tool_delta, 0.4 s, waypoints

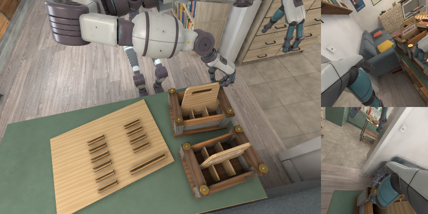R 238 611 488, 0 100 0, 96 0 -29, 18, tips 23 39 153, 34 76 154, 9 80 154. L 478 477 605, 1 100 0, -34 0 94, 119, tips 21 14 152, 30 -130 154, 6 -130 154. Camera 1523, -6 86 50, 100 7 0

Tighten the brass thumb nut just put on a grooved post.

R499500499500500498504t495497499i500503500m500501500 L500500500
